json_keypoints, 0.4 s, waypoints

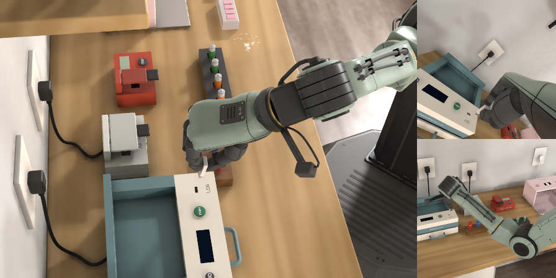R 693 -210 166, -4 -25 -97, 60 -78 18, 0, tips 19 44 148, 22 64 151, 8 54 77, -13 51 68. Camera 1218 156 1022, -52 -35 -78, -60 80 4
{"arm": {"points": [698.3, -179.4, 281.7, 687.4, -202.0, 163.9, 699.4, -217.6, 167.5], "thumb": [18.6, 44.0, 148.0], "index": [22.1, 64.0, 150.6], "middle": [7.8, 53.5, 76.6], "ring": [-13.4, 50.8, 67.5]}}

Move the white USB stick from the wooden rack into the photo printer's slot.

{"arm": {"points": [708.8, -174.7, 265.5, 698.7, -197.8, 147.8, 710.8, -213.3, 151.5], "thumb": [23.4, 71.8, 136.4], "index": [28.4, 34.3, 135.5], "middle": [7.8, 54.0, 76.0], "ring": [-13.3, 50.8, 67.5]}}
